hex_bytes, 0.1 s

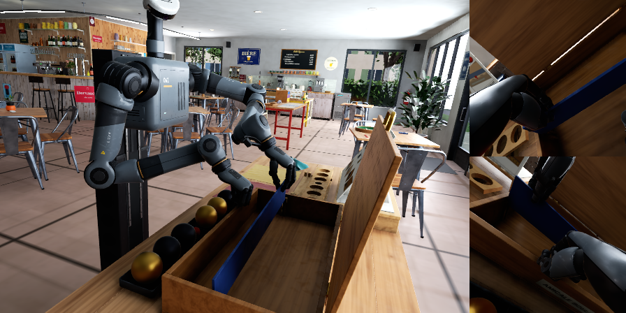R 39 407 884, 2 100 2, 92 -1 -40, 0, tips 38 63 102, 25 43 64, 6 40 65, -13 37 60. L 173 347 940, 1 100 0, -92 1 39, 0, tips 15 -41 123, 24 -57 125, 6 -57 125, -13 -57 121. Base. Camera 495, 1 26 97, 100 -6 0

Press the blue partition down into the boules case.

800800800800800800FFF8008008008008008008008008008008008007F67FF803800800800FF78008008008008008008007ED806800800800800800800
